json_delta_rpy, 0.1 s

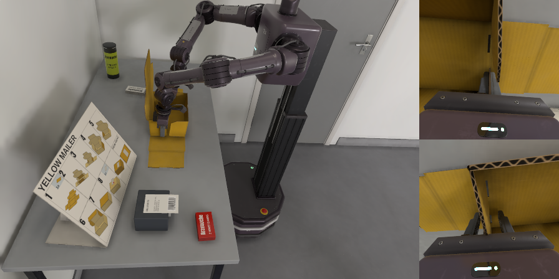R 534 -120 29, 26 0 -97, 1 100 0, 40. L 549 130 22, 4 0 -100, 3 100 0, 2. Base. Camera 498 1140 855, -13 -75 -64, -99 8 11

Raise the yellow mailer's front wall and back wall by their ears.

{"left": {"grip": 0.00}}
